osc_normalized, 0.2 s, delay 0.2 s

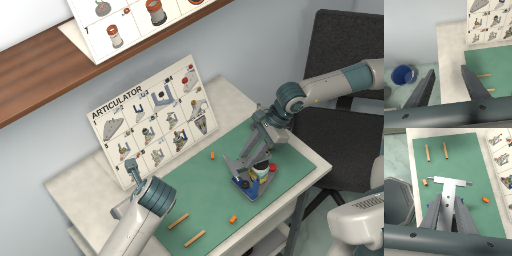R 501 -289 179, 25 40 -88, 85 -53 0, 30. L 616 117 343, 55 -12 -83, -22 -98 0, 60. Camera 38 586 1522, 39 -51 -77, -81 -59 -2

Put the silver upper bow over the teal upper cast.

[-0.032, -0.093, -0.028, 0.001, 0.001, 0.124, 0.73, 0.000, 0.000, 0.000, 0.000, 0.000, 0.000, 0.06]
